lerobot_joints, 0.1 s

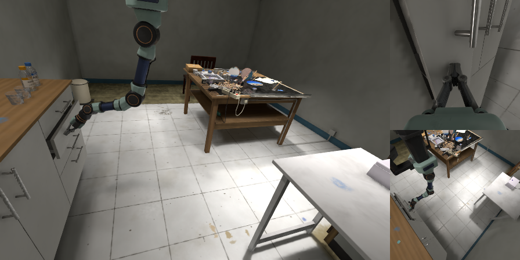R joints 16 7 68 23 -33 58, 519 -94 676, 72 2 -70, -70 -2 -72, 0. Torso joints 255. Base. Camera 35 1060 1368, -27 -82 -51, -96 25 11
{"j1.pos": 15.6, "j2.pos": 7.3, "j3.pos": 68.2, "j4.pos": 22.8, "j5.pos": -33.3, "j6.pos": 58.4, "grip.pos": 0, "t1.pos": 255.0, "forward.pos": 0.0, "left.pos": 0.0, "turn_left.pos": 0.0}

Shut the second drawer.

{"j1.pos": 15.0, "j2.pos": 10.1, "j3.pos": 64.6, "j4.pos": 22.9, "j5.pos": -32.3, "j6.pos": 58.6, "grip.pos": 0, "t1.pos": 254.9, "forward.pos": -0.1, "left.pos": 0.0, "turn_left.pos": 0.0}
